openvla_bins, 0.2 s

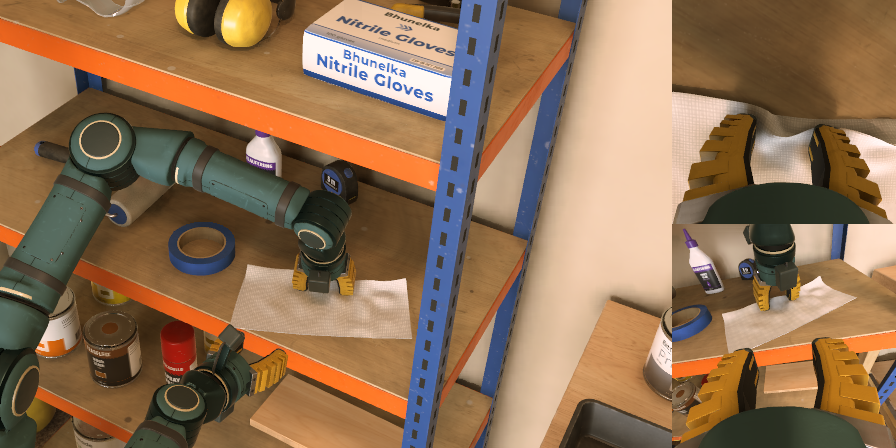R -114 184 1346, 45 -31 83, 88 33 -35, 49. L -19 95 1536, 0 52 86, 99 11 -7, 49. Camera 2006, 4 -78 -63

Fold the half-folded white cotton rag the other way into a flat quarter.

128 128 128 128 128 128 139 128 133 122 126 151 145 137
